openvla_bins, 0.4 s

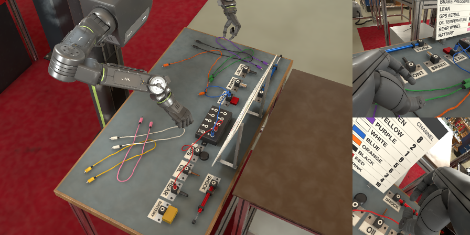R 20 22 1419, 3 62 78, 89 34 -31, 5, tips 15 26 91, 15 52 92, 5 37 62, -8 34 56, -18 32 50. L 259 -404 1934, -40 88 24, -79 -47 41, 13, tips 13 -22 104, 13 -57 106, 5 -37 62, -9 -34 55, -18 -32 50. Base. Camera 1381, -3 -63 -78

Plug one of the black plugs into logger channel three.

128 128 128 128 128 128 16 128 128 128 128 128 128 128 128 128 128 128 128 128 128 128 107 125 136 147 174 154 41 128 128 128 128 128 128 128 128 128 128 128 128 128 128 128 128 128 128
